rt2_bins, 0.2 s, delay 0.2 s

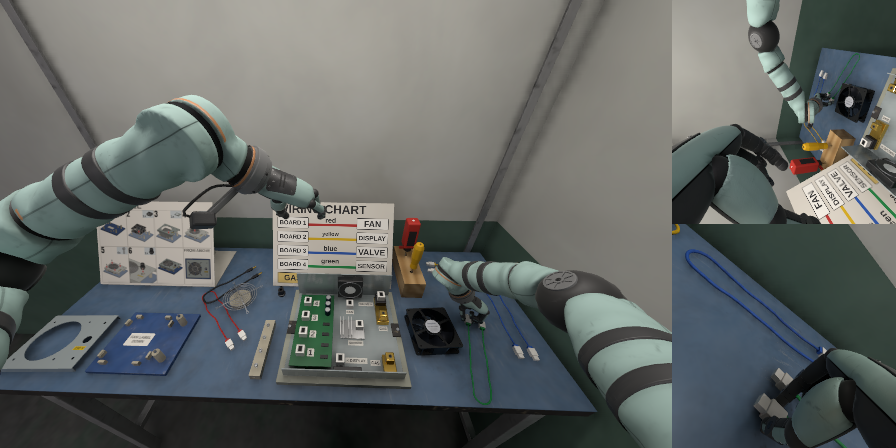R 536 -388 13, 1 0 -100, -35 -94 0, 3, tips 13 28 104, 13 51 105, 5 37 58. L 464 74 427, 57 0 -82, 0 100 0, 33, tips 13 -8 105, 13 -71 105, 5 -36 62. Base. Camera 124 3 643, 82 3 -57, 3 -100 0

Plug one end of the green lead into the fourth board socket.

0 128 129 129 128 128 128 255 128 128 128 128 128 128 128 128 128 128 128 128 128 128 128 149 128 128 128 128 128 128 128 128 128 128 128 128
